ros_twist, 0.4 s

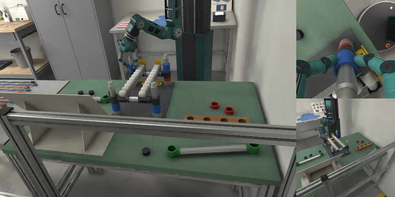R 376 -76 136, 0 0 -100, -80 60 0, 33, tips 0 -24 152, 22 13 152, -22 13 152. Base. Camera 1109 865 664, -55 -63 -54, -70 71 -11

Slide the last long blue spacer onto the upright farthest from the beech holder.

twist: {linear: {x: -0.001, y: 0.000, z: 0.025}, angular: {x: 0.00, y: 0.00, z: 0.00}}
gripper: {position: 0.037}
thumb: {thumb_x: 0.000, thumb_y: -0.039, thumb_z: 0.015}
index: {index_x: 0.049, index_y: 0.027, index_z: 0.022}
middle: {middle_x: -0.046, middle_y: 0.027, middle_z: 0.020}
cmd_vel: {linear: {x: 0.000, y: 0.000}, angular: {z: 0.000}}
